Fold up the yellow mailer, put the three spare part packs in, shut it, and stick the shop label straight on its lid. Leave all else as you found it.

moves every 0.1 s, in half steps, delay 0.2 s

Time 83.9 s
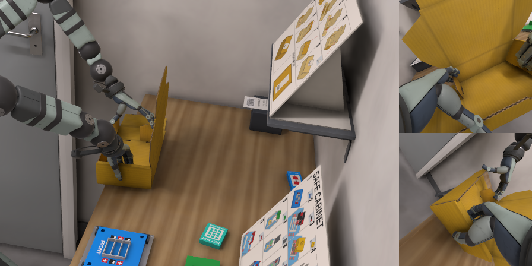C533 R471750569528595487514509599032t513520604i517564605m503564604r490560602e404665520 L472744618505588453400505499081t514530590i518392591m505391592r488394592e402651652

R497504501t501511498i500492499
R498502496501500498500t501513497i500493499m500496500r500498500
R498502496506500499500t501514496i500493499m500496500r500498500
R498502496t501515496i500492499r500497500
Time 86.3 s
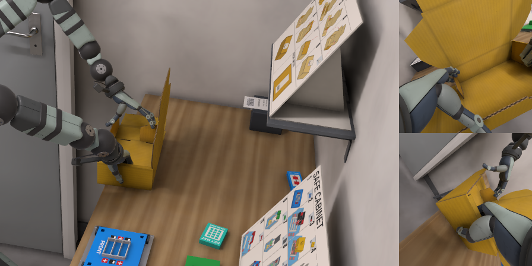C533 R471754566526596494513503599005t512532603i517549604m503550603r489550602e406669514 L472744618504588452400505499081t515530590i518392591m504391592r488395593e402651652

Rt503510497
R497514501
R497518501i500497499
R497520501t504510497
R497518501
R496518499i500498500
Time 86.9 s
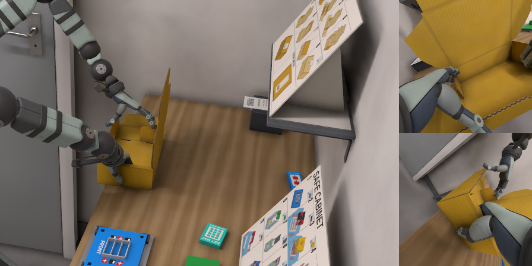C533 R471755566526596494513503599006t512531603i517549604m503550603r489550602e406670514 L472744618504588452400505499081t515530590i518392591m504391592r488395593e402651652

R496520499
R496520499
hold
hold
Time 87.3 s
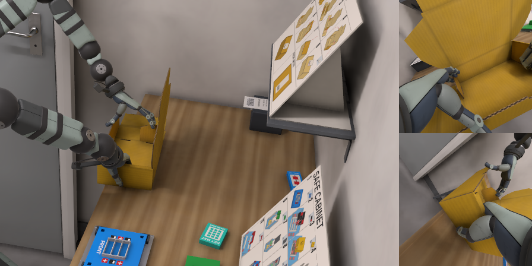C533 R471756566526596494513502599006t513531603i517549605m503550603r489550602e406671515 L472744618505588453400505499081t515530590i518392591m504391592r488395593e402651652

R501516498501500496500t503509497e503512492
R501516498500498488500t503508498i500499500
R504514498500498486500t502507498
R508514498498500484500
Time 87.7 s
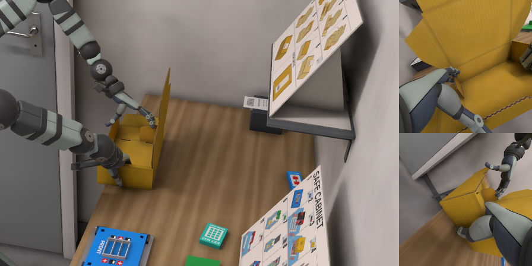C533 R471756566531595495512501599006t513531603i517548604m503550603r489550602e406671513 L472744618505588452400505499081t515530590i518392591m504391592r488395593e402651652

R508514498498500484500t501507498i500501500r500498499
R508512498499500483500t500507498m500501501
R508512498499500483500t498507498
R507512497499500483500i500497499
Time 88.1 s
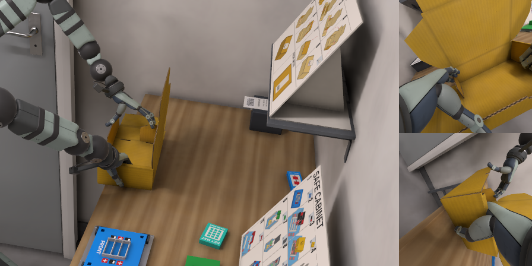C533 R473756566541591494512501599007t516530604i517549604m503550603r489549602e405670513 L472744618505588452400505499081t515530590i518392591m504391592r488395593e402651652

hold
hold
Ri500499500
hold
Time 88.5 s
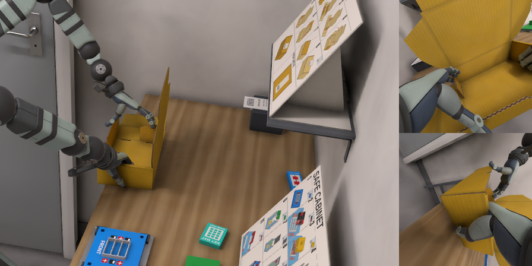C533 R473755567546588494513500599008t517529604i517548604m503550604r489549602e405669513 L472744618505588452400505499081t515530590i518392591m504391592r488395593e402651652

hold
R504518498502498494500
R507520497502498489500
R507524497502500489500
R505528496502500489500
R505528496
hold
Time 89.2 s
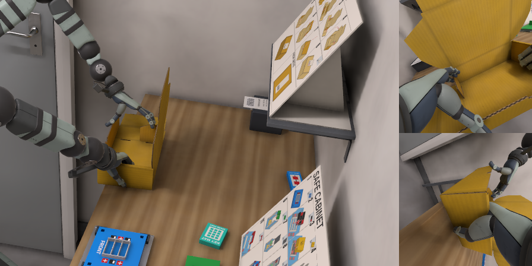C533 R474755567551586495513498599009t517528605i517547604m503550604r489548601e405669513 L472744618505588452400505499081t515530590i518392591m504391592r488395593e403651652

hold
hold
hold
hold
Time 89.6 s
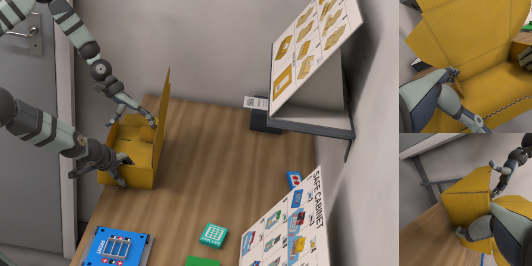C533 R474755567551586495513498599009t517528605i517547604m503550604r489548601e406670513 L472744618505588452400505499081t515530590i518392591m504391592r488395593e403651652

R503524495 L499500497
R502520494 L499484497t498499501m499500500r502500500
R502516494 L501472498t499500499i500499499m499499499r502496497
R501512496 L500466500t501502499i500498499m499498499
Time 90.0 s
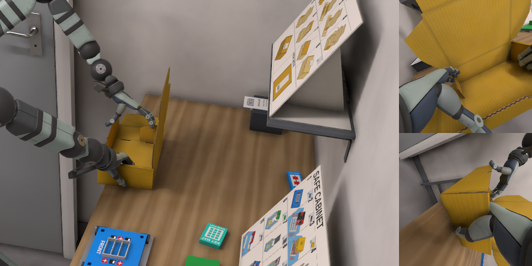C533 R474755567550586495513498599008t517528604i517547604m503550604r489548601e405669513 L472743618505588453400505499081t513530590i518392591m504392592r488396593e402650652

R501510496 L498466499t500502499m500498499r500494495
R501508496t497510497i500498499m500499500 L498468499t500501499i500499499
Ri500497499 L498478499t499500499
R501508496 Lr500499499
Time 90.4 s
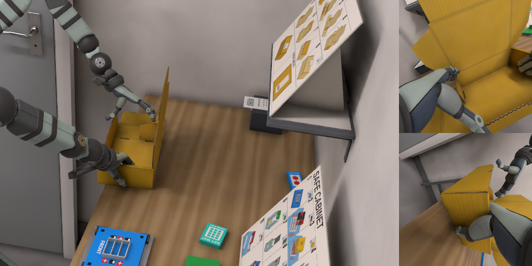C533 R474755567551586495513498599008t516529604i517548604m503550604r489549602e405669513 L472737618506588453400506499081t514531590i518390590m503390591r490391589e397645651

hold
hold
R493508474t499516494i499493497m500497499r501497499 L489496491508502498500
R489508452t500525488i499487495m500495498r501496499 L478492486518502495500
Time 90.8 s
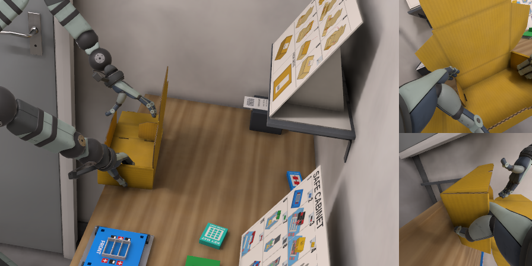C533 R475755567551586495512498599007t516530604i518548604m503550604r489549602e405669513 L472735618506588452400506498081t513531589i518390590m504389591r489389588e397645651

R485508440501502496500t501526487i499485493m501494497 L472490481523502494500
R482506440t500525487i500482492m501494497 L472490481523502494500
R482506443499502497500i500480491m500496498r500499500 L473490482520504494500
R482504443t498524488m500497499r500499500e491498458 L472492484520504494500
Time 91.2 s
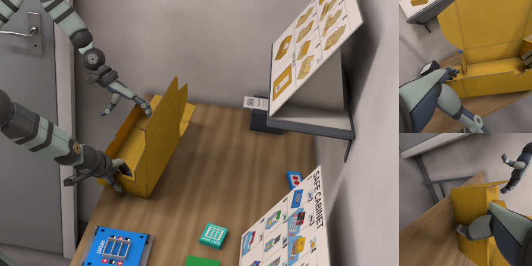C533 R472755556552585495513498599002t518533603i515549605m504547603r490545601e403666506 L467733615509594466401510501081t513531589i518390590m504389591r489389587e394638643

R483504441498502499500 L474492485520502494500
R483506441 L473490482520502494500
R483506441500502500500 L473490482522504493500
R483506441500504500500 L473492482522504493500
